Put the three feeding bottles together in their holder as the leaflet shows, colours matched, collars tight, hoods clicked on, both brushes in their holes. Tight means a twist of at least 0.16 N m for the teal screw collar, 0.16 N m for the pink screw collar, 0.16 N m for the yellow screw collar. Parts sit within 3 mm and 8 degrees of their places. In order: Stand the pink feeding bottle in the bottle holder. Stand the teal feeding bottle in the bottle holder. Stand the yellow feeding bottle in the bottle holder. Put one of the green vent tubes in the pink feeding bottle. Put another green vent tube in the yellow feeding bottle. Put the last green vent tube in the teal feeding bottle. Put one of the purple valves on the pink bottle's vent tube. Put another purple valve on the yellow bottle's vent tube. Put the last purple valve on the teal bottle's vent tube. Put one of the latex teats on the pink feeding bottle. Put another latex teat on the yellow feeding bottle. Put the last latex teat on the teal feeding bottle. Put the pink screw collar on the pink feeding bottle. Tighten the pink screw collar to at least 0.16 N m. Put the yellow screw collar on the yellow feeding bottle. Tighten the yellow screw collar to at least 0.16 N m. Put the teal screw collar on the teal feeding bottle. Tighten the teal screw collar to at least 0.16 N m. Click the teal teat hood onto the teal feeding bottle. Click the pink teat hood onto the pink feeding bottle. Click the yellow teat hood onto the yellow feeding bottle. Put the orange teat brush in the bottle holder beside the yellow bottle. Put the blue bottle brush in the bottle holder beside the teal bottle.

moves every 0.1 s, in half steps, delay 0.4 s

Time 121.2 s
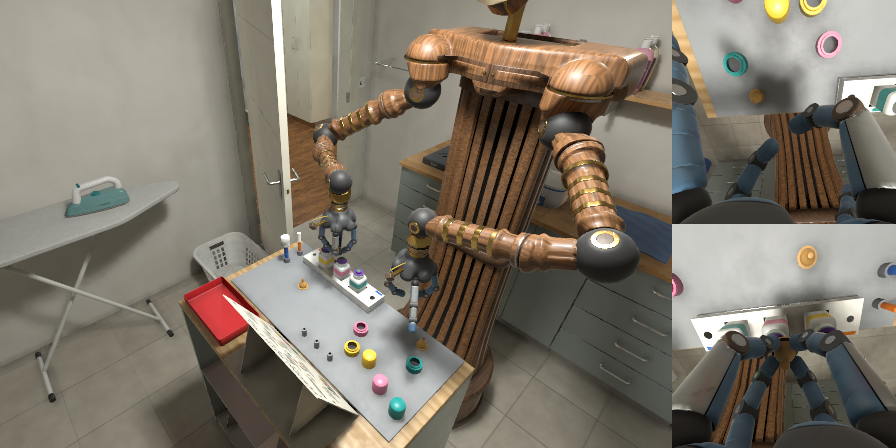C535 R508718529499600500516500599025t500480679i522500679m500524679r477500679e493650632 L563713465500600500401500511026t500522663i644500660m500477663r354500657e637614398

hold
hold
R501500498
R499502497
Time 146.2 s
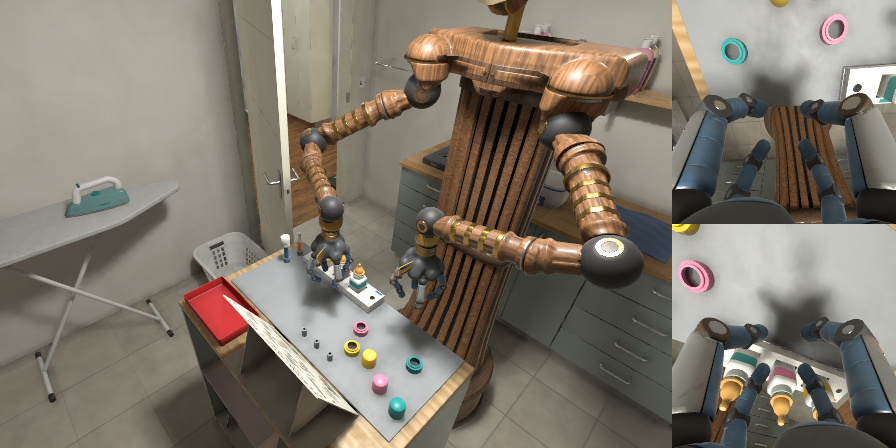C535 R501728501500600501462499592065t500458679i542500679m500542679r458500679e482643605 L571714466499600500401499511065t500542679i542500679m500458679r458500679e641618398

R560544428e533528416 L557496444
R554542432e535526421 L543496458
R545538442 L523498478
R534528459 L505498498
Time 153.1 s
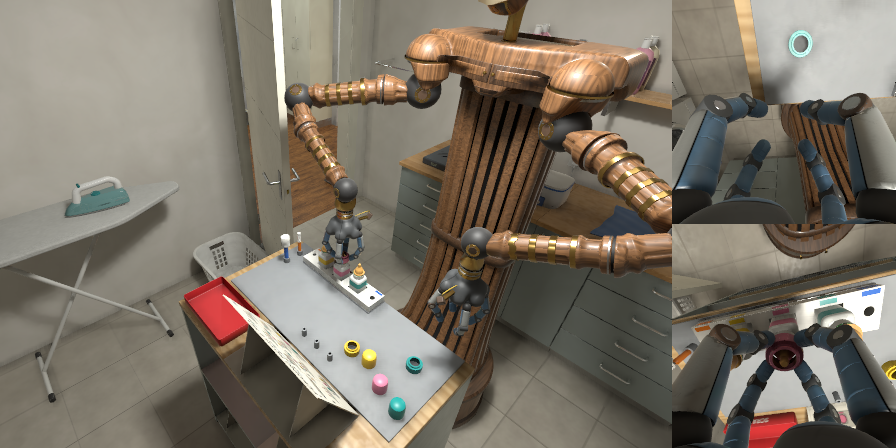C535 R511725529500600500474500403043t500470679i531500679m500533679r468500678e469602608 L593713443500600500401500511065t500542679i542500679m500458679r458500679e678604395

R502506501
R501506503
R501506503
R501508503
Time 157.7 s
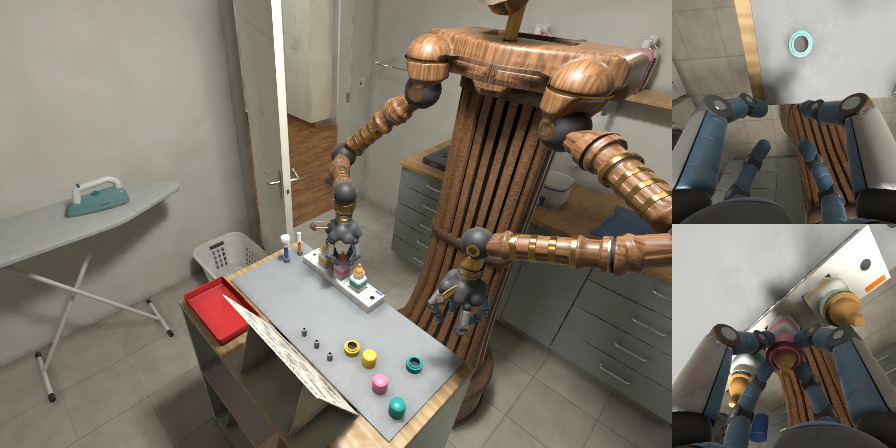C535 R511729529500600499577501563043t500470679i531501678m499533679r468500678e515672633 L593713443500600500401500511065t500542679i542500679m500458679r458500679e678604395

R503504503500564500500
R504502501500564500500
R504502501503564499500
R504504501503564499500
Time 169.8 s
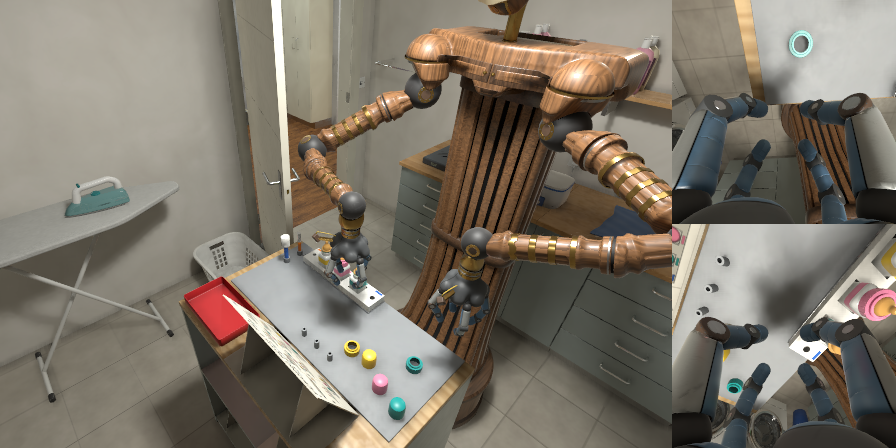C535 R515714484500600501581499559065t500458678i542500679m500542679r458500679e482643585 L593713443500600500401500511065t500542679i542500679m500458679r458500679e678604395

R503572433497444501500
R503572433497444501500
R504568437496444501500
R501556449496444501500
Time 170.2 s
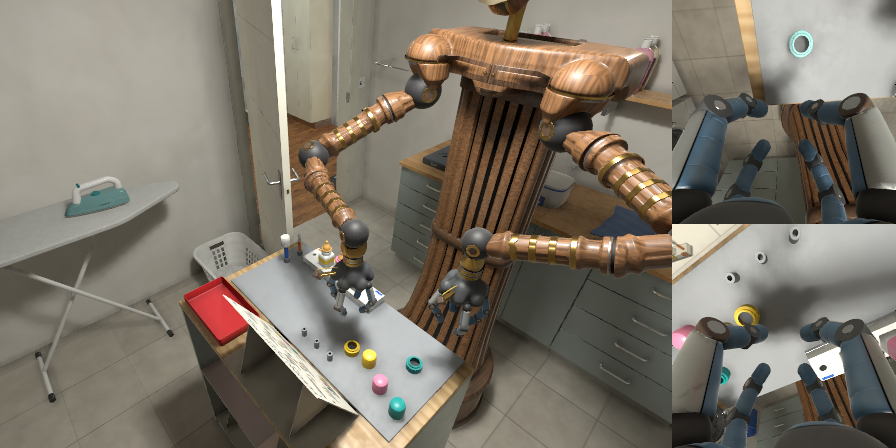C535 R517728463501600501542498591065t500458678i542500679m500542679r458500679e485640560 L594713443500600500401500511065t500542679i542500679m500458679r458500679e678604395

R498538470496454501500
R495518490496478501500
hold
hold
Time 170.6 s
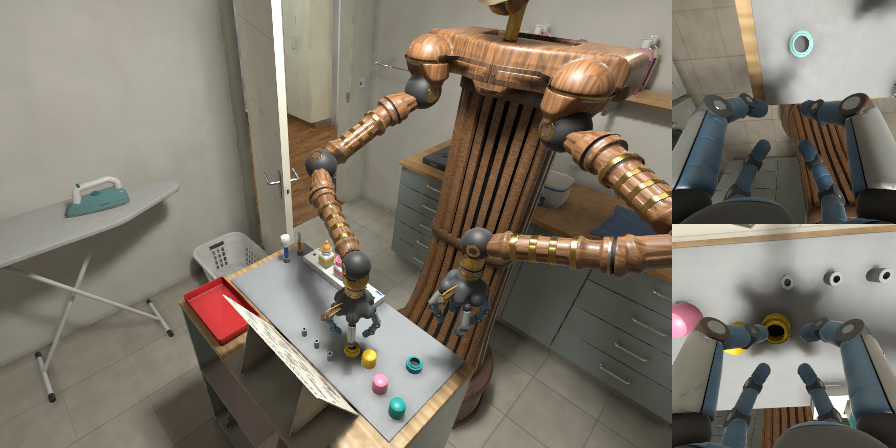C535 R518743449501600502499498600065t500458678i542500679m500542679r458500679e493640544 L594713442500600500401500511065t500542679i542500679m500458679r458500679e678604395

hold
R499498502499500502500
R501500503
R502504505
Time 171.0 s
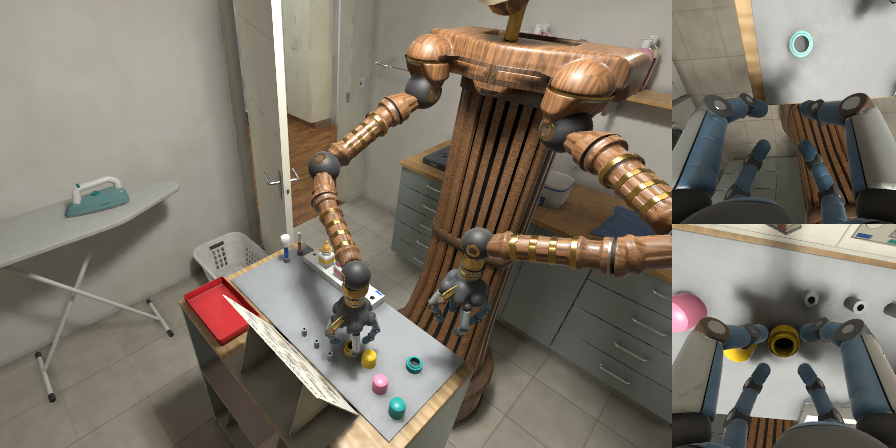C535 R518745447500600500490500599065t500458678i542500679m500542679r458500679e494640543 L594713443500600500401500511065t500542679i542500679m500458679r458500679e677604395

R504512508
R502518505
R503524503
R503528503
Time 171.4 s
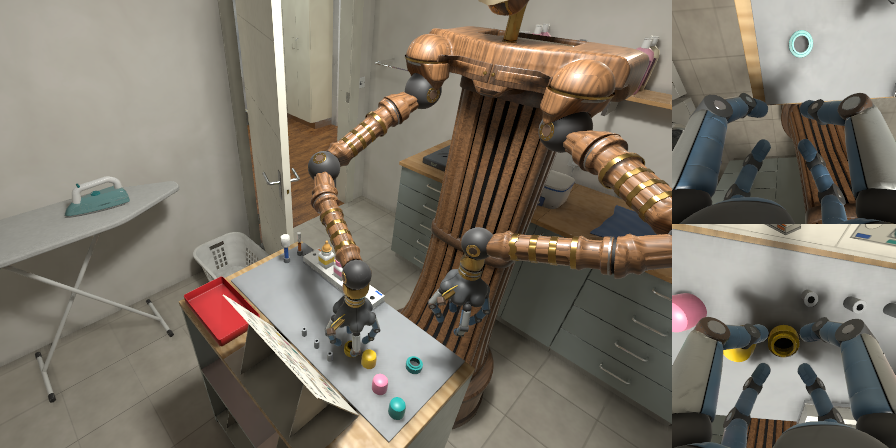C535 R518745447500600500489500599065t500458678i542500679m500542679r458500679e494640543 L594713442500600500401500511065t500542679i542500679m500458679r458500679e678604395

R501528503
R501518503
hold
hold
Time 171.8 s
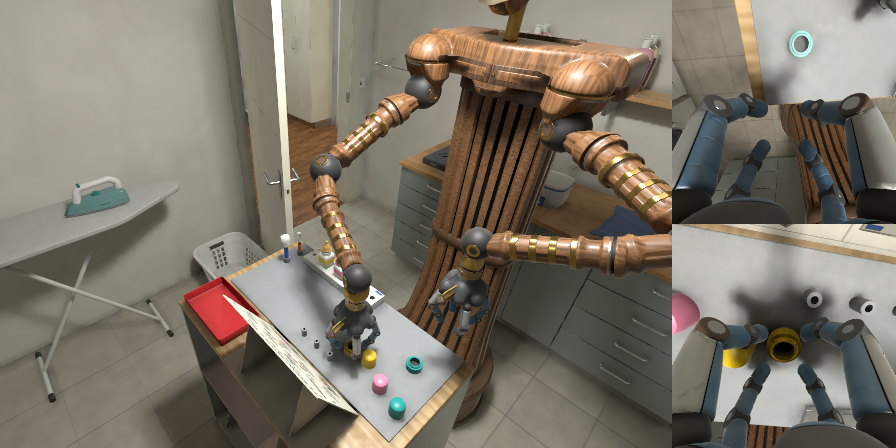C535 R519751447500600500490500599065t500458678i542500679m500542679r458500679e496643542 L594713443500600500401500511065t500542679i542500679m500458679r458500679e678604395

hold
hold
hold
Rt500504500i496500500m500496500r505500500
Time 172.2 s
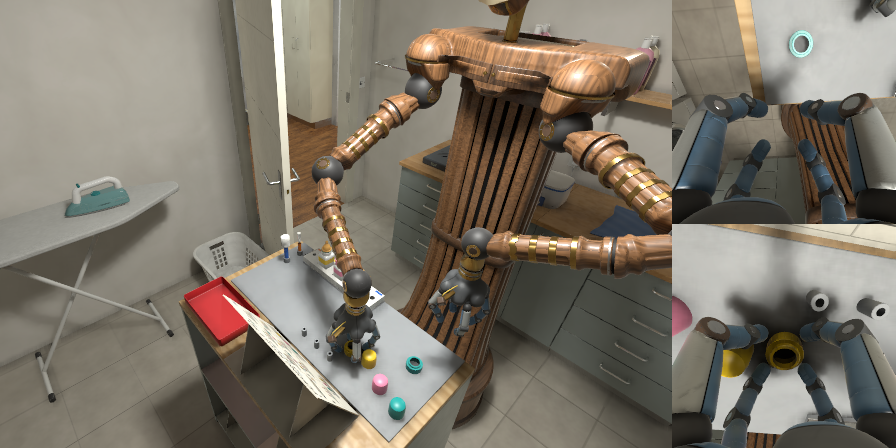C535 R519754447500600500490500599065t500458678i542500679m500542679r458500679e497644542 L594713442500600500401500511065t500542679i542500679m500458679r458500679e678604395

Rt500510500i490500500m500490500r511500500
Rt500511500i488500500m500489500r512500500
Rt500510500i489500500m500489500r506500499
Rt500504500i495500500m500495500r506500499
Rt500503498i493500497m500493497r508500497
Rt500509495i485500492m500485492r517500492
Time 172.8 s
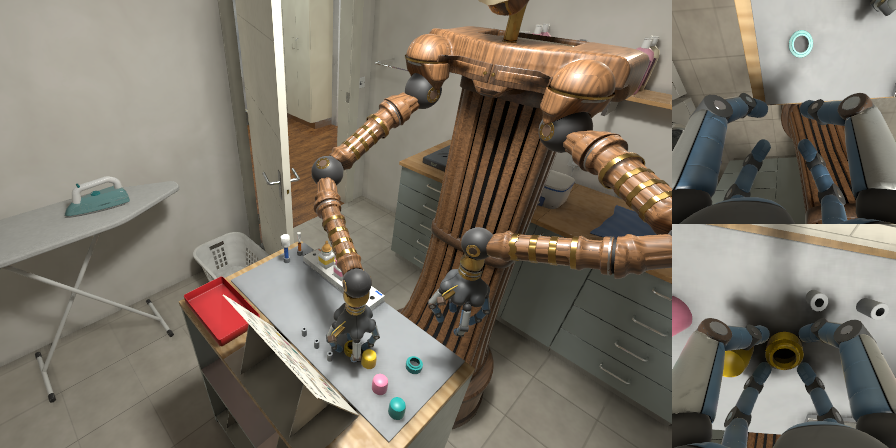C535 R519754447500600500490500599053t500465679i536500679m500537679r464500679e497644542 L594713443500600500401500511065t500542679i542500679m500458679r458500679e678604395

Rt500515492i477500488m500478488r524500488
R499486508i478500489
R496462518m500480490r522501489
R491440535e469484538
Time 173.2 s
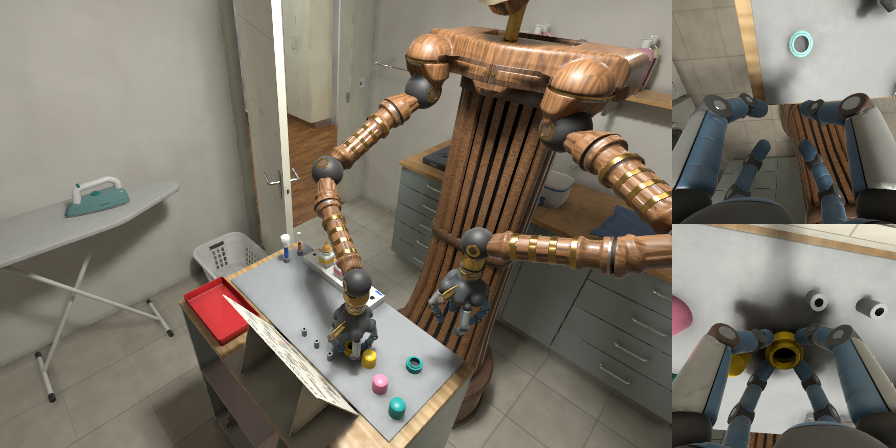C535 R519754447500600500490500599045t500468679i532500680m500533679r468500679e497644542 L594713443500600500401500511065t500542679i542500679m500458679r458500679e678604395

R488430555e459478553
R486428567500492500500
R482428572501474498500
R482430574503456499500
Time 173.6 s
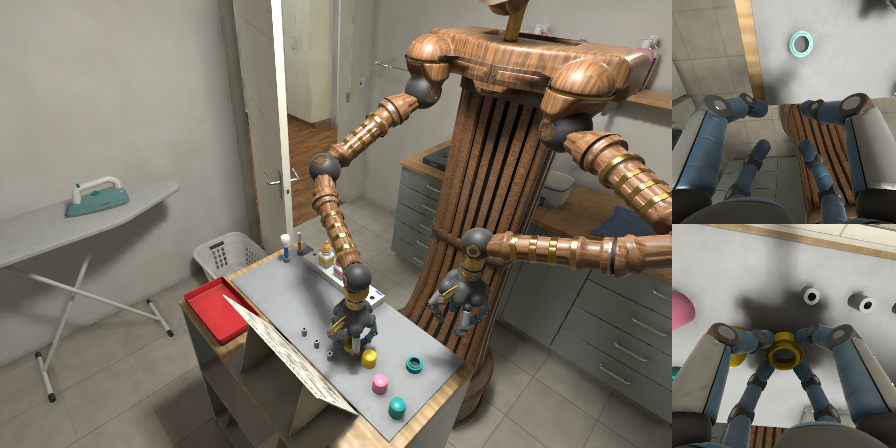C535 R518748450499600500490500599043t500469678i532500679m500532678r469500679e494642544 L594713442500600500401500511065t500542679i542500679m500458679r458500679e678604395

R483430575503442499500
R485430576503432499500
R483432577503428499500
R481438582504430499500e469438561
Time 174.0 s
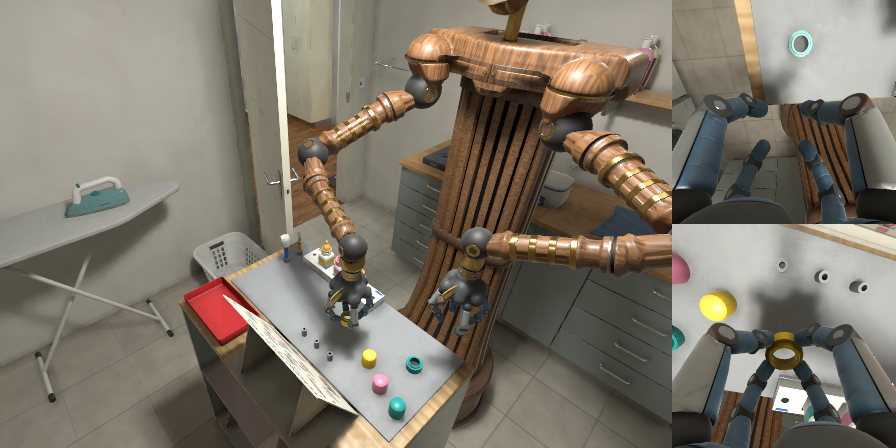C535 R515732464499600499476501597043t500469678i532500679m500532678r469500679e484635558 L594713443500600500401500511065t500542679i542500679m500458679r458500679e678604395

R481448587503430499500
R481462593503428499500
R479474599503428499500
R478486601503430499500
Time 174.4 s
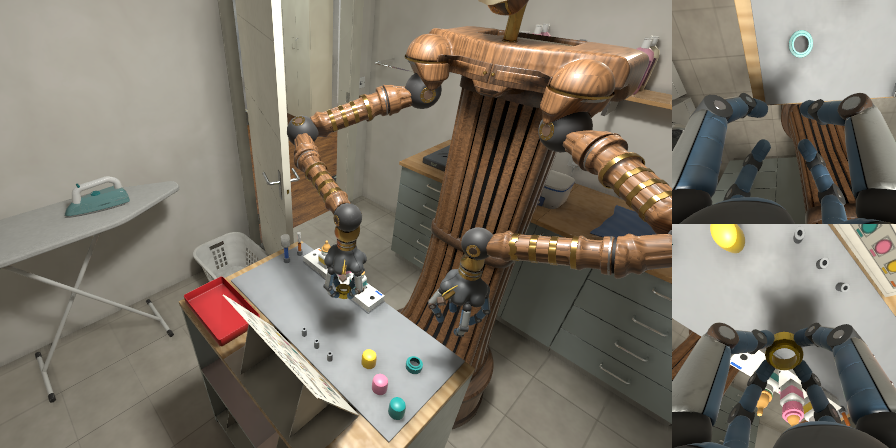C535 R511718480499600499431500573043t500469678i532500679m500532678r469500679e474620572 L594713443500600500401500511065t500542679i542500679m500458679r458500679e678604395

R478494603503430499500
R478498603502430501500
R478500601502430501500e503452580
R479502599503430499500e507454579
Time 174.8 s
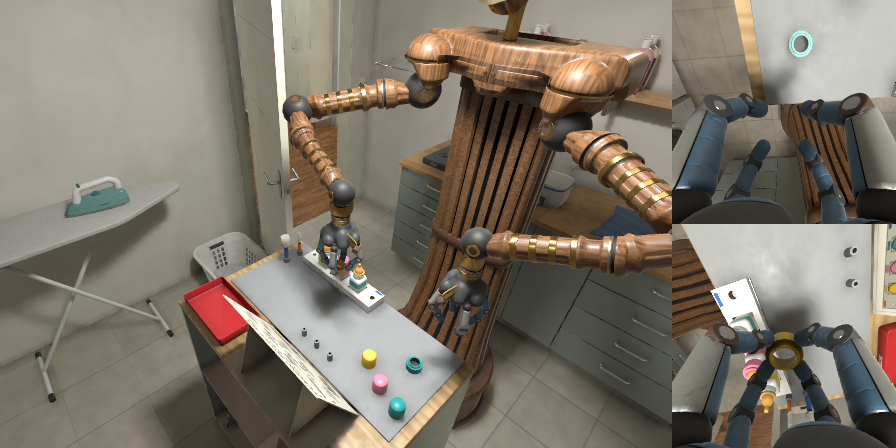C535 R506710504499600499402500520043t500469678i532500679m500532678r469500679e468604595 L593713443500600500401500511065t500542679i542500679m500458679r458500679e678604395

R479504599503430499500i478500489r521500490
R478512596502430501500
R480526591500430500500
R485538571503430499500
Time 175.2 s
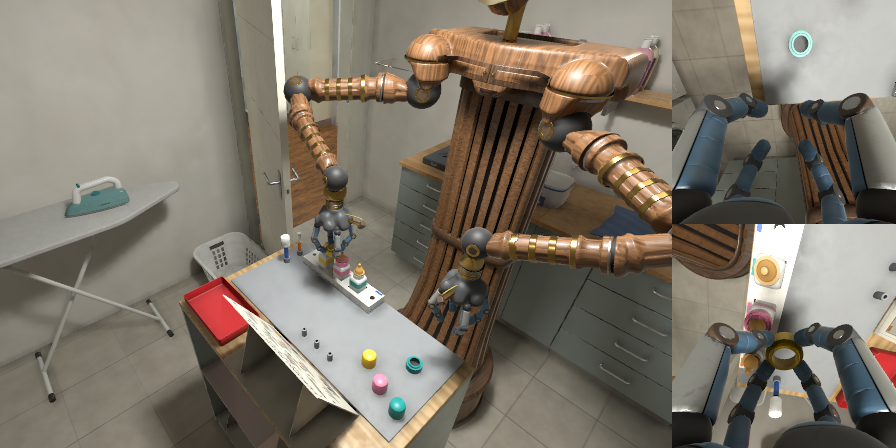C535 R501710523499600499404499473043t500469678i532500679m500532678r469500679e468596609 L593713443500600500401500511065t500542679i542500679m500458679r458500679e678604395

R493548536503430499500
R500544506500444500500e492510469
R501526498502474501500e494514483
R503510499502494501500
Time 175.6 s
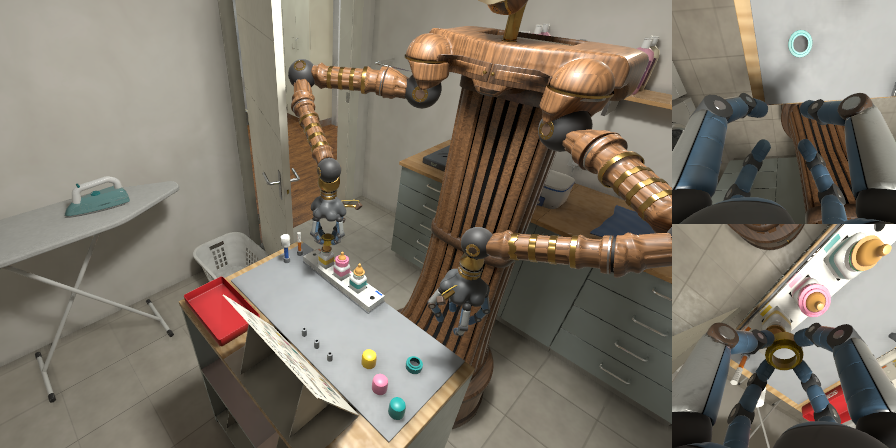C535 R496715543500600499432499427043t500469678i532500679m500532678r469500679e472585625 L593713443500600500401500511065t500542679i542500679m500458679r458500679e678604395

R504502501
hold
hold
hold
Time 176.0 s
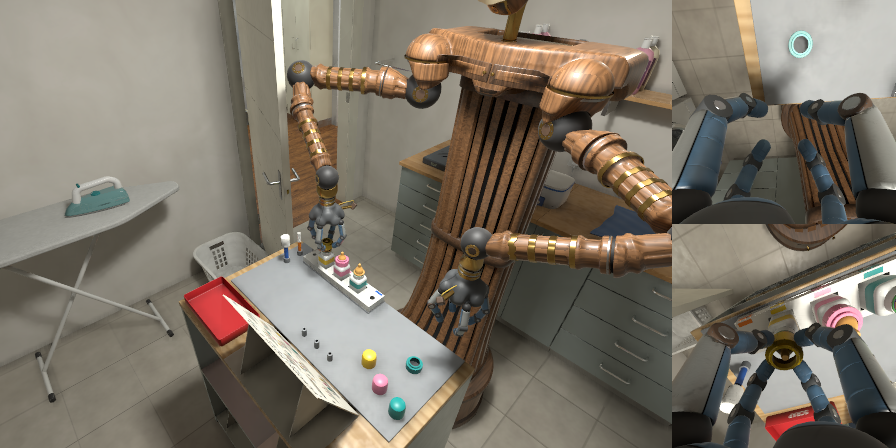C535 R495723545500600500460500409043t500469678i532500679m500532678r469500679e471585622 L593713443500600500401500511065t500542679i542500679m500458679r458500679e677604395

hold
hold
R503500499
hold
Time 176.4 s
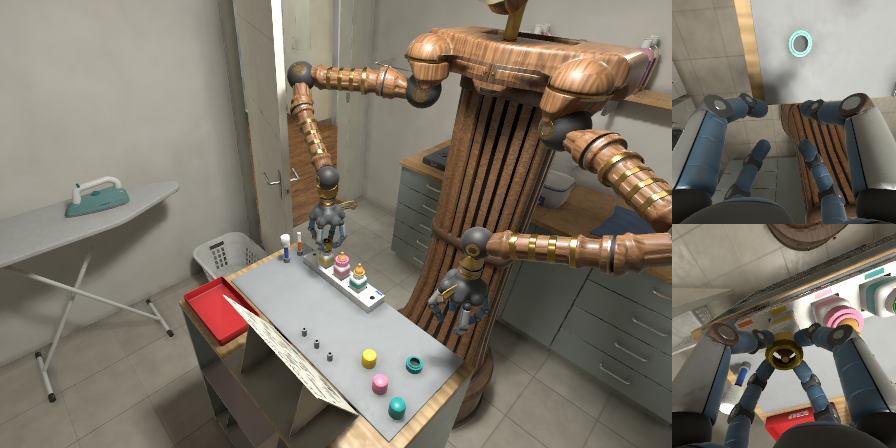C535 R496723546500600500460500409043t500469678i532500679m500532678r469500679e471586622 L593713443500600500401500511065t500542679i542500679m500458679r458500679e678604395

hold
hold
hold
R501502503
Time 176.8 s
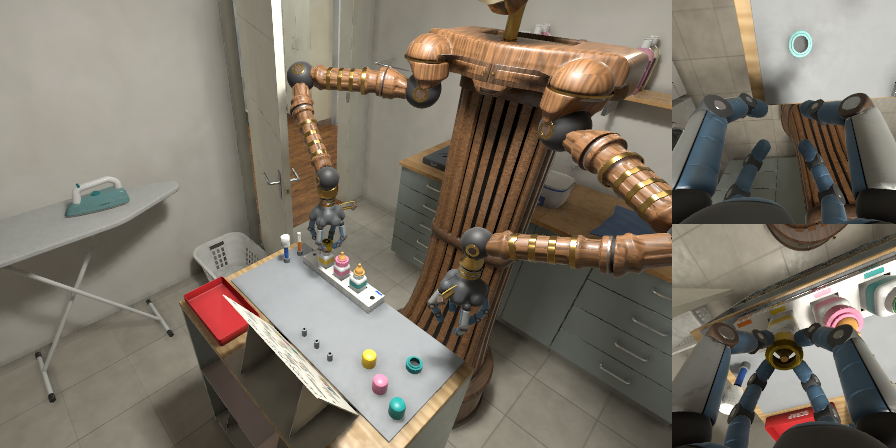C535 R496723545500600500459500409043t500469678i532500679m500532678r469500679e471586622 L593713443500600500401500511065t500542679i542500679m500458679r458500679e678604395

R501506503
R502508501
R502508501
R502506501
R502504501
R500504500
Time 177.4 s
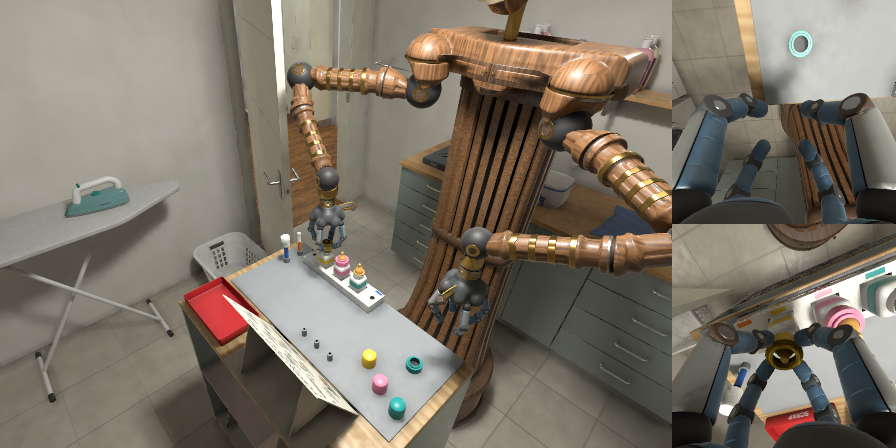C535 R496724545500600500459500409043t500469678i532500679m500532678r469500679e471587621 L593713443500600500401500511065t500542679i542500679m500458679r458500679e678604395

R500506500
R502506501
R502506501
R501506503
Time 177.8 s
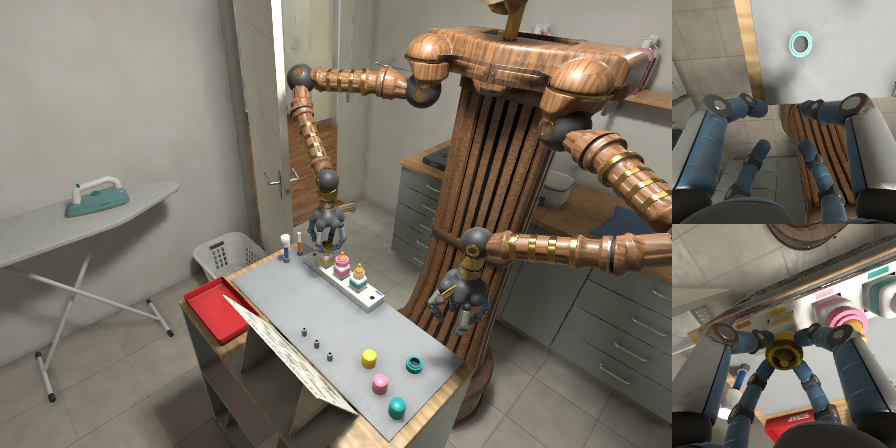C535 R495726545500600500459500409043t500469678i532500679m500532678r469500679e471588621 L593713443500600500401500511065t500542679i542500679m500458679r458500679e678604395

R501506503i478499488m501480490r521500490
R502506501e503524510
R502506501e504528512
R501498503e497490486
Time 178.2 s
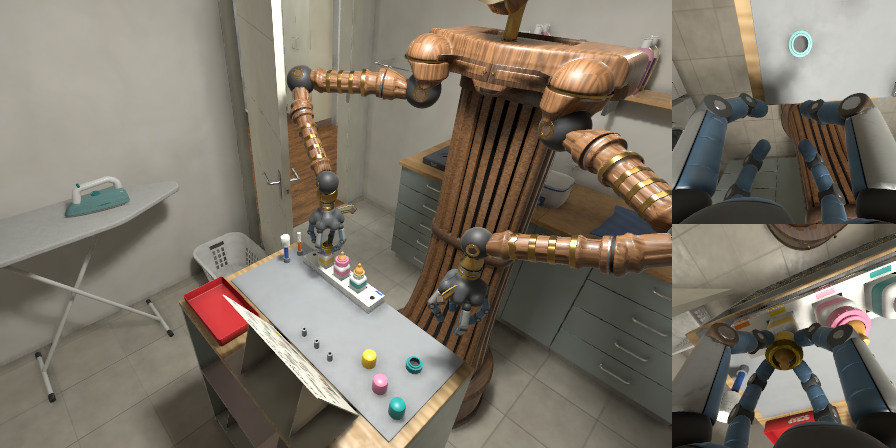C535 R495727545500600500459500409043t500469678i532500679m500532678r469500679e470589621 L593713443500600500401500511065t500542679i542500679m500458679r458500679e678604395

hold
hold
hold
hold
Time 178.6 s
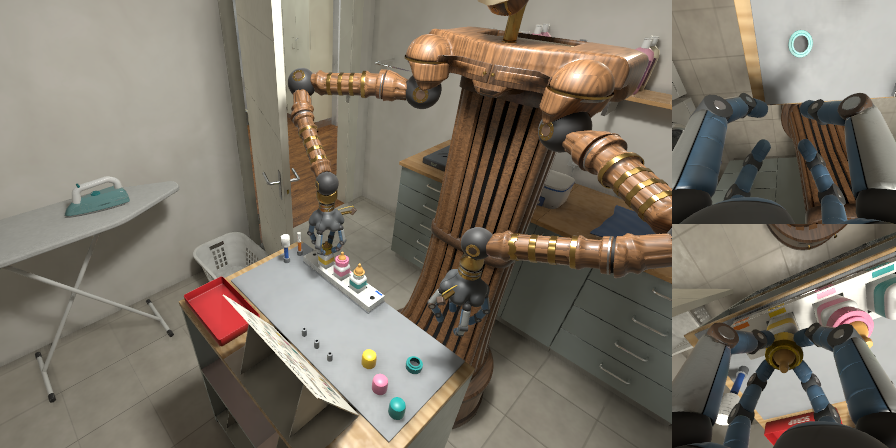C535 R495728545500600500459500409043t500469678i532500678m500532678r469500679e471593623 L593713443500600500401500511065t500542679i542500679m500458679r458500679e678604395

hold
R502500501498516499500
R502500501498542499500
R502500501500558500500
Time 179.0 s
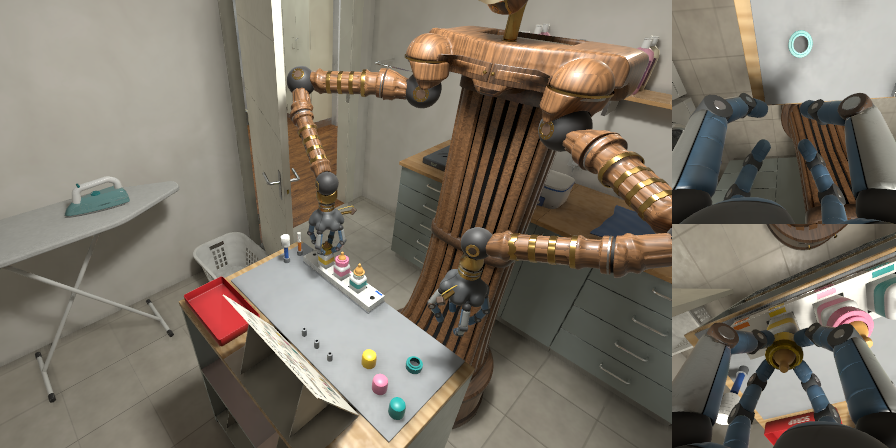C535 R495728545500600500459500409043t500469678i532500678m500532678r469500679e470590621 L593713443500600500401500511065t500542679i542500679m500458679r458500679e678604395

R502502501500564500500
R502502501499564502500
R502502501499564502500
R502502501500564500500
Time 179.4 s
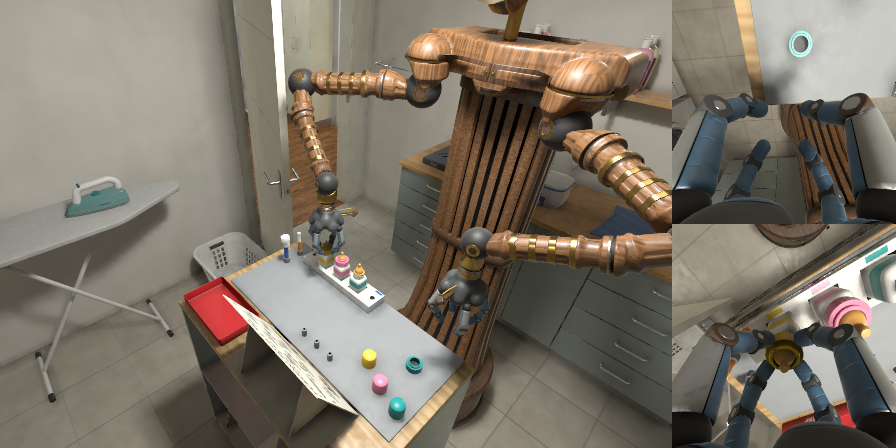C535 R495728545500600500441500419043t500469678i532499678m500532678r469500679e471592623 L593713443500600500401500511065t500542679i542500679m500458679r458500679e678604395

R499502502498564499500
R501502503497564501500
R502502501499564502500
R500502500500564500500
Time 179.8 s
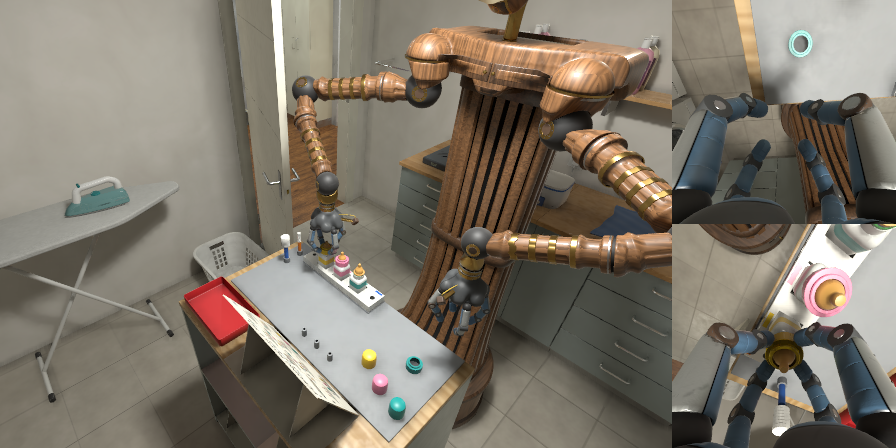C535 R495728545500600500410500457043t500469678i532499678m500532678r469500679e474601630 L593713443500600500401500511065t500542679i542500679m500458679r458500679e678604395

R500502500500564500500
R499502502499564502500i478500490m500481491r521499491
R501502503499564502500
R502502501499564502500
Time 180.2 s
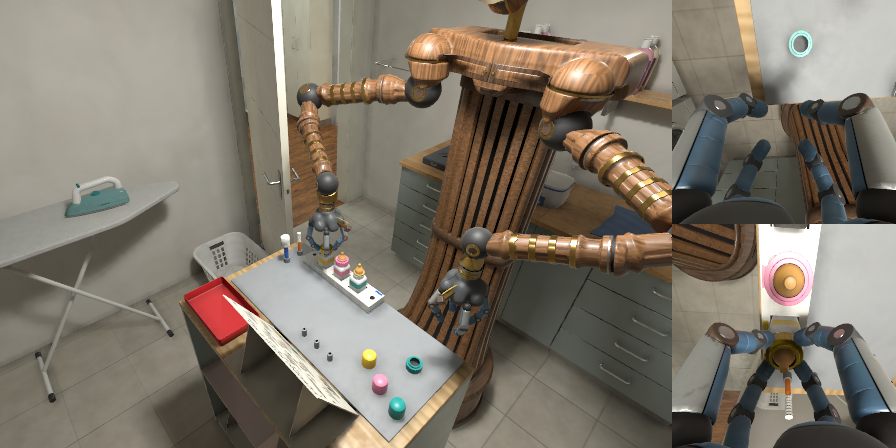C535 R495728545500600500401500511043t500469678i532499678m500532678r469500678e478611637 L593713443500600500401500511065t500542679i542500679m500458679r458500679e678604395

R500502500499564502500
R499502502500564500500
R501502503500564500500
R501502503499564502500
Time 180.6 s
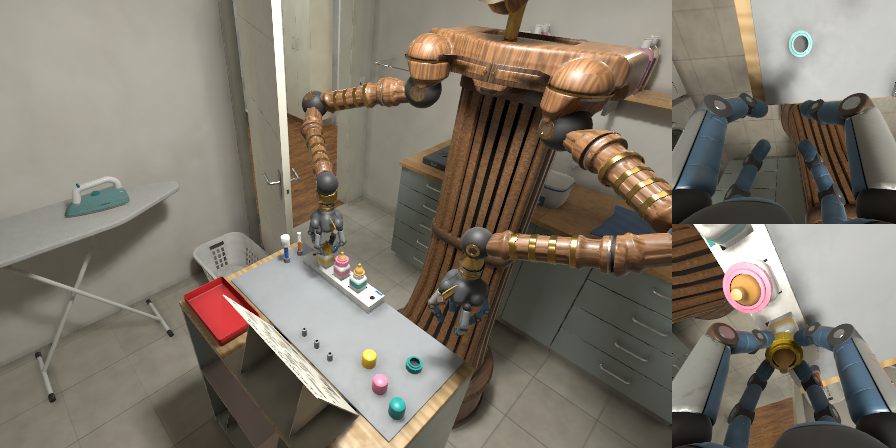C535 R495728545500600500418500557043t500469678i532499678m500532678r469500679e483620642 L593713443500600500401500511065t500542679i542500679m500458679r458500679e678604395

R499502502499564502500
R499502502502564501500
R502502501502564501500
R502502501499564502500
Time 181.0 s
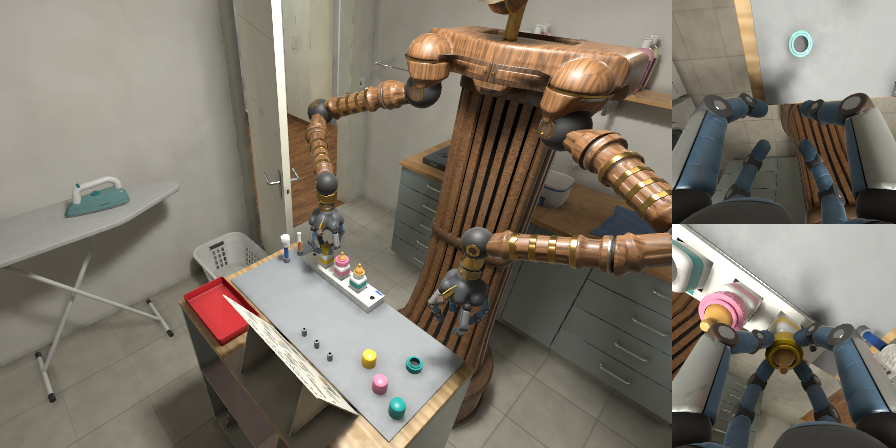C535 R495728545501600500450501587043t500469678i532499678m500532678r469500679e487627645 L593713443500600500401500511065t500542679i542500679m500458679r458500679e678604395

R501502503499564502500
R501502503500564500500
R501502503502564501500
R501502503502564501500
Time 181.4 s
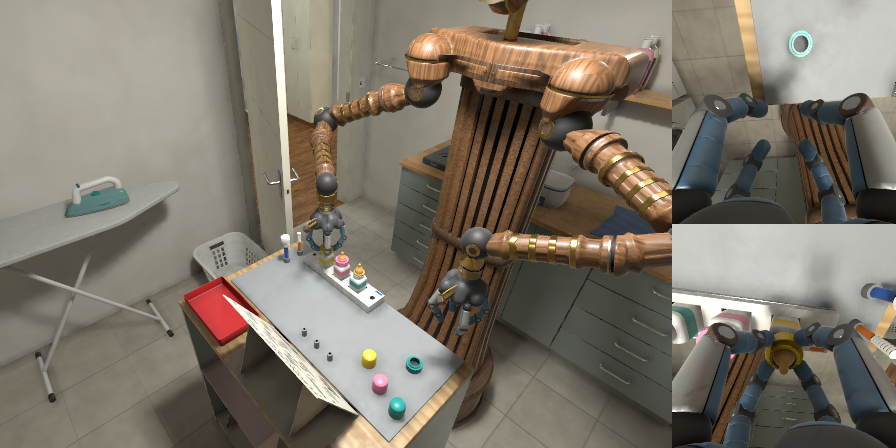C535 R495728545500600499504501600043t500469678i532499678m500532678r469500679e495639648 L593713443500600500401500511065t500542679i542500679m500458679r458500679e677604395

R501504503502564501500
R501502503501564503500
R501502503499564502500
R501502503500564500500
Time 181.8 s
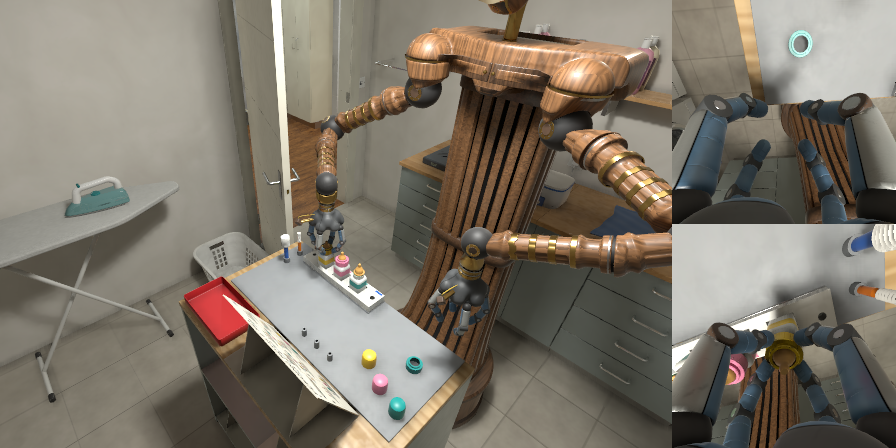C535 R495729545500600500545500589043t500469678i532499678m500532678r469500679e500646649 L593713443500600500401500511065t500542679i542500679m500458679r458500679e677604395

R501502503502564501500
R502504501502564501500
R502504501500564500500
R501502503500564500500
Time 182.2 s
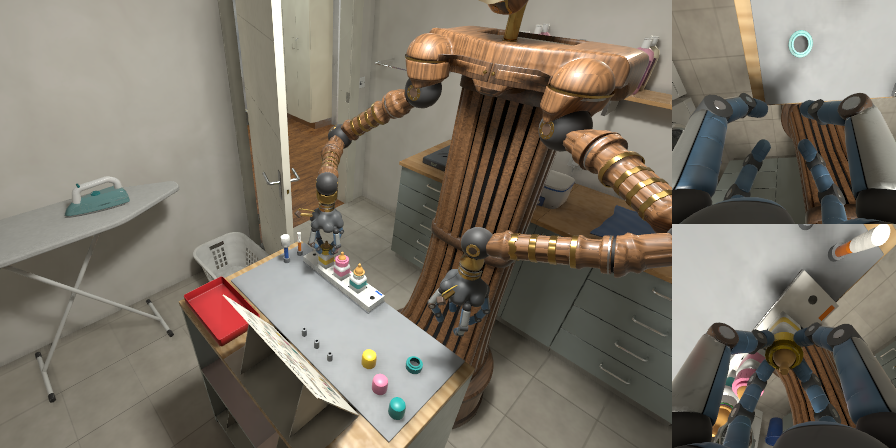C535 R495729545500600499586500551043t500469678i532499678m500532678r469500679e511658649 L593713443500600500401500511065t500542679i542500679m500458679r458500679e677604395

R501502503502564501500
R501502503502564501500i478501490r521498490
R501502503500564500500
R501502503500564500500
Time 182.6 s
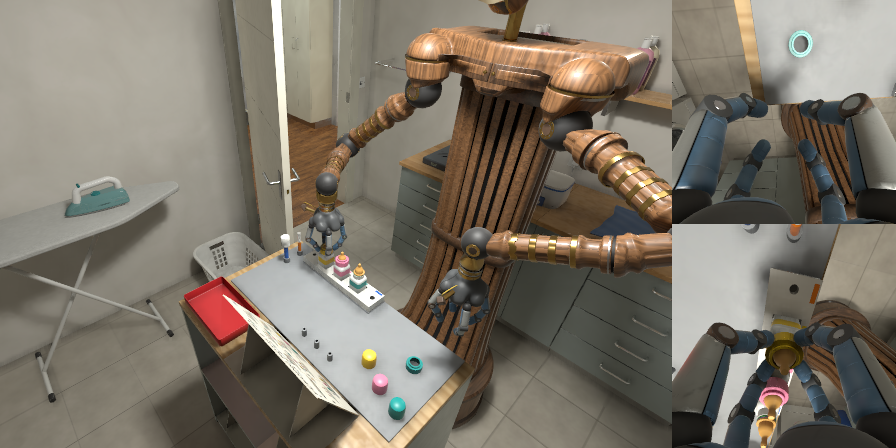C535 R495729545500600499600500504043t500469678i532499678m500532678r469500679e520667647 L593713443500600500401500511065t500542679i542500679m500458679r458500679e677604395

R501502503502564501500
R502504501502564501500
R502504501500560500500
R501502503500538500500
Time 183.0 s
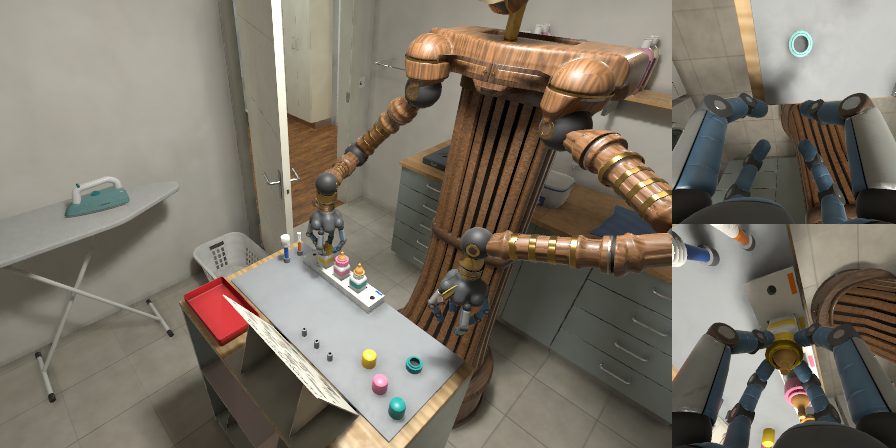C535 R495729545500600499590500456043t500469678i532500678m500532678r469499679e530676643 L593713443500600500401500511065t500542679i542500679m500458679r458500679e677604395

R501502503500514500500
hold
hold
R501500503500500500500
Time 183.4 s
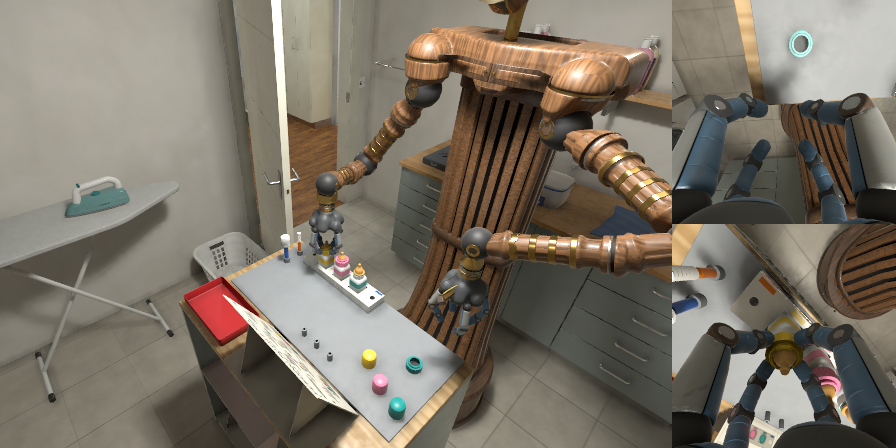C535 R495729545500600499566500425043t500469678i532500678m500532678r469499679e537682638 L593713443500600500401500511065t500542679i542500679m500458679r458500679e677604395

hold
hold
hold
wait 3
Ri479499489r522499489
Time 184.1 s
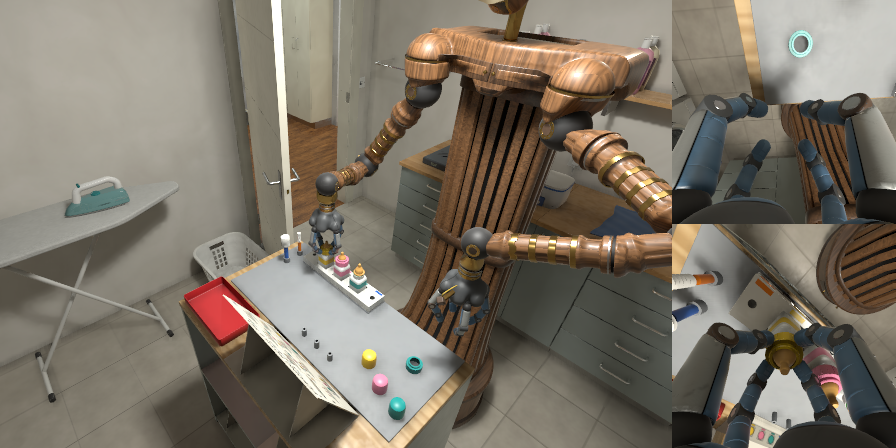C535 R495729545500600499563500422043t500469678i532500678m500532678r469499679e538683637 L593713443500600500401500511065t500542679i542500679m500458679r458500679e677604395

Rt500511495i484500493m501486494r516500493
Rt500504498i494500498m500495498r506500498
Rt500499500i501500500m500501500r499500500
Ri501500500m500501500
Rt500498500i502500500m500501500r498500500
Rt500498500i502500500m500502500r498500500
Rt500494500i506500500m500505500r493500500
Rt500493500i507500500m500508500r492500499
Rm500505500
Rm500503500r497500500
R502498501500492500500
R502498501500456500500
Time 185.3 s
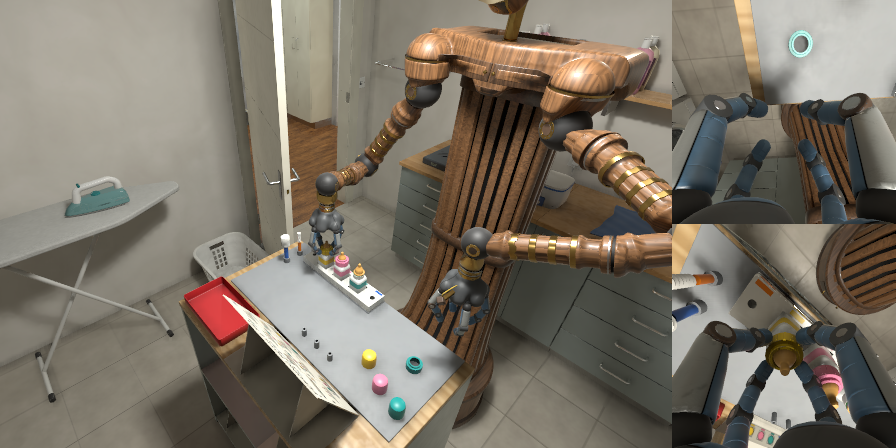C535 R495729545500600499563500422052t500465678i536500679m500536679r465500679e539683638 L593713443500600500401500511065t500542679i542500679m500458679r458500679e677604395

R501498503500418500500e431450532
R499500502500402500500
R499500502500400500500e421432531
R501498503500400500500
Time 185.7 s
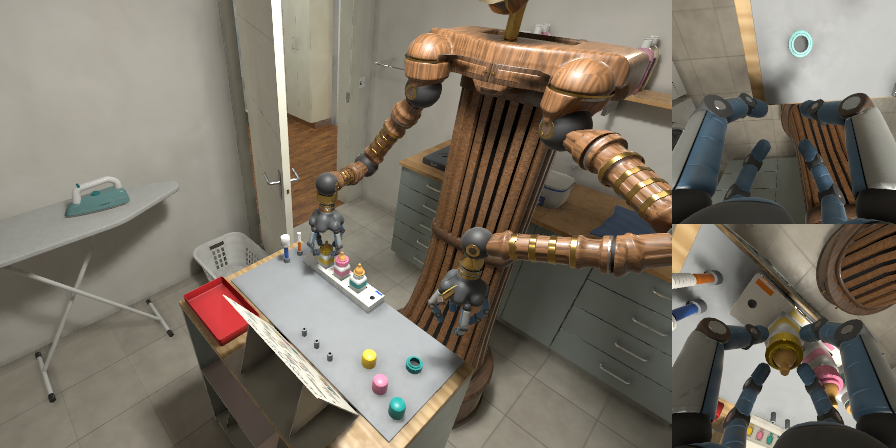C535 R495729545500600499565500424062t500459678i541500679m500541679r458500679e538683638 L593713443500600500401500511065t500542679i542500679m500458679r458500679e677604395

R504498501498400499500e429428519
R504498501498400499500
R502498501498400499500e433426508
R502498501499400497500
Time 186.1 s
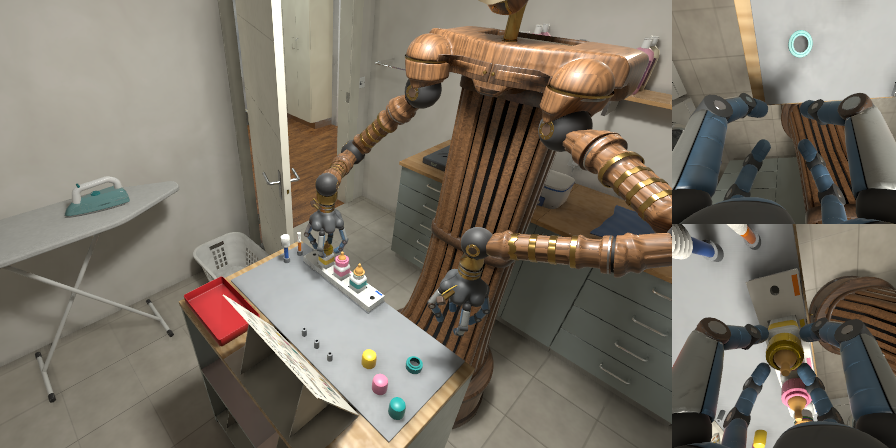C535 R495729545499600501599501483062t500459678i541500679m500541679r458500679e521670645 L593713443500600500401500511065t500542679i542500679m500458679r458500679e677604395

R501498503501400498500e440426495
R501498503500400500500
R504498501498400499500e447428487
R504498501498402499500
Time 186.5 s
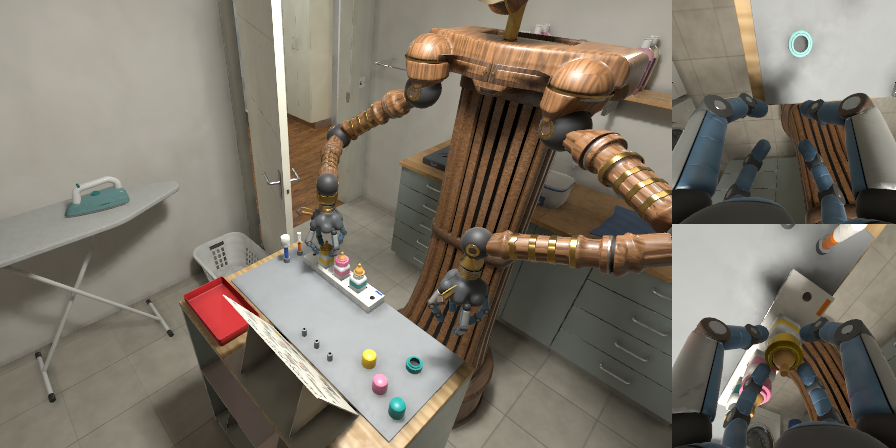C535 R495729545499600500582501557062t500459678i541500679m500541679r458500679e506653649 L593713443500600500401500511065t500542679i542500679m500458679r458500679e677604395

R502498501498402499500e454430479
R501498503501400498500
R501498503501400498500e458430470
R502498501500402500500
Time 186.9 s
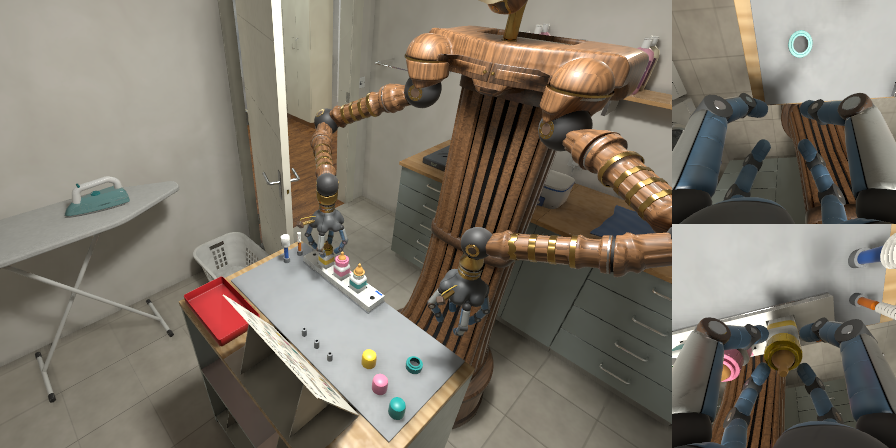C535 R495729545499600500518500598062t500459678i541500679m500541679r458500679e493636647 L593713443500600500401500511065t500542679i542500679m500458679r458500679e677604395

R502498501500402500500
R502498501500400500500e466432460
R501498503499400497500
R501498503501402498500e473438452
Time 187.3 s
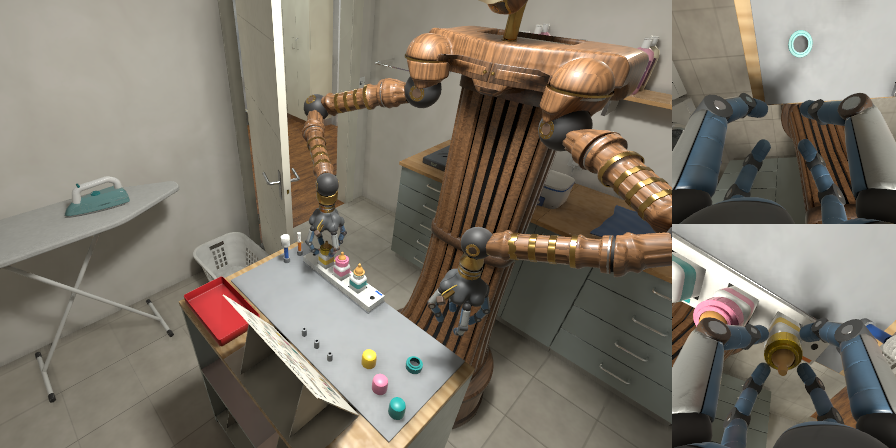C535 R495729545500600500444500583062t500459678i541500679m500541679r458500679e483620641 L593713443500600500401500511065t500542679i542500679m500458679r458500679e677604395

R502496501500402500500
R502496501500400500500
R502498501500408500500e482446449
R502498501501444498500
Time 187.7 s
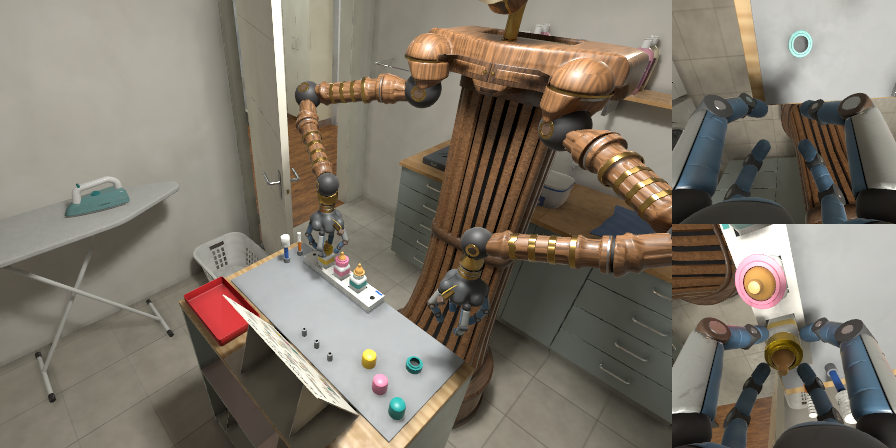C535 R495729545500600500401500511062t500459678i541500679m500541679r458500679e474601630 L593713443500600500401500511065t500542679i542500679m500458679r458500679e677604395

R501498503501482498500
hold
hold
hold
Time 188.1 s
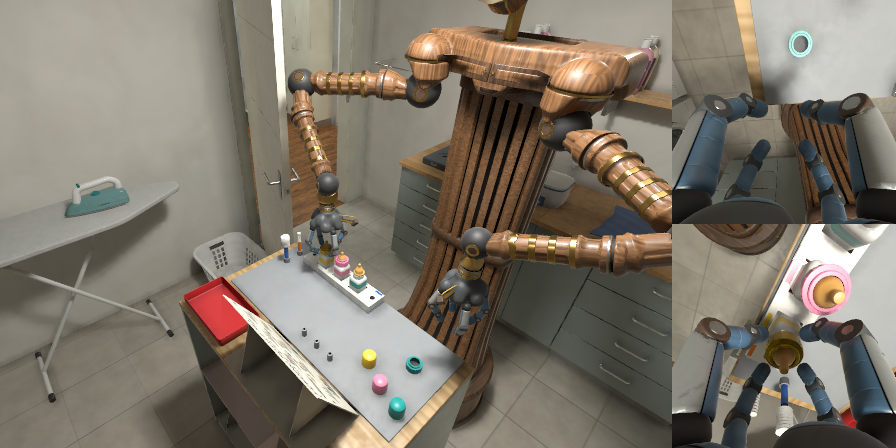C535 R495729545499600500417499444062t500459678i541500679m500541679r458500679e470590620 L593713443500600500401500511065t500542679i542500679m500458679r458500679e677603395

hold
Rt500504501i495500500m500495500r506500500
Rt500510501i489500500m500489500r512500500
Rt500511500i488500500m500489500r513500500
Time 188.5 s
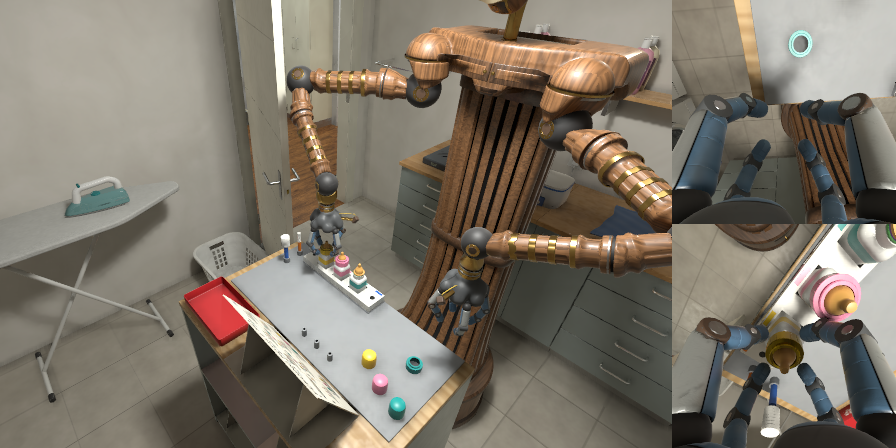C535 R495729545500600500419500441062t500459678i541500679m500541679r458500679e470590620 L593713443500600500401500511065t500542679i542500679m500458679r458500679e678603395

Rt500502499i497500499m500497499r504500499
Rt500506497i491500496m500492496r509500496
R502500501t500512494i482500491m500484492r516500491
Rt500515493i478500489m500479490r521500489
hold
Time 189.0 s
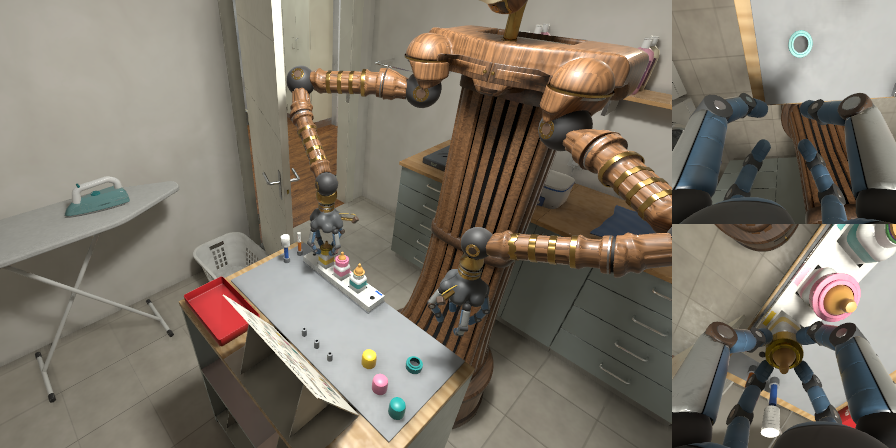C535 R495729545500600500419500441047t500467679i534500679m500533679r467500679e470590620 L593713443500600500401500511065t500542679i542500679m500458679r458500679e678603395

R502498501499524502500
R502500501500564500500r519500491
R501500503500592500500m501481491
R501500503500600500500e523568555
